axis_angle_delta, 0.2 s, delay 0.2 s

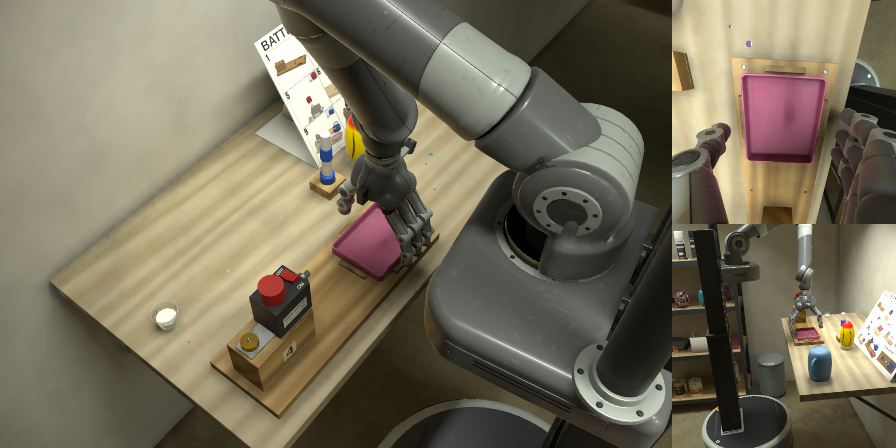R 382 -152 76, 0 0 -100, -99 12 0, 144, tips 0 -85 175, 30 82 178, 0 82 178, -30 82 178. Base. Camera 2 567 1056, 36 -53 -77, -85 -52 -3

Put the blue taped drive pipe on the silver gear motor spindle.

position: 0.0 0.0 2.2; rotation: 0.42 0.91 -0.06 0.1; gripper: 14.2; thumb: 0.0 0.1 0.1; index: 0.0 0.0 0.0; middle: 0.0 0.0 0.0; ring: 0.0 0.0 0.0
base: 0.0 0.0 0.0
